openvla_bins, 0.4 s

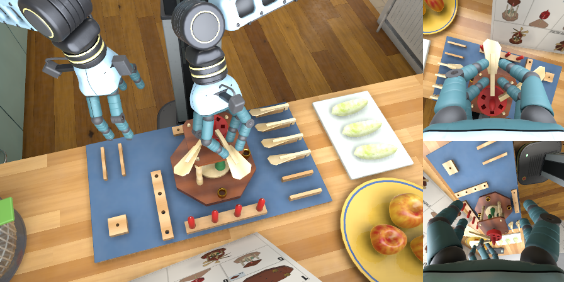R -163 -63 613, 18 51 84, 7 -86 51, 99, tips 19 -58 131, 19 58 131, -19 58 131, -19 -58 131. L 28 5 607, 22 82 53, -88 41 -26, 14, tips 19 15 131, 19 -15 131, -19 -16 131, -19 15 131. Base. Camera 738, 0 -51 -86

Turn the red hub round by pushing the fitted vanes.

128 128 128 128 128 128 226 128 128 128 128 128 128 128 128 128 128 128 128 126 129 127 127 133 139 33 128 128 128 128 128 128 128 128 128 128 128 128 128 128 128
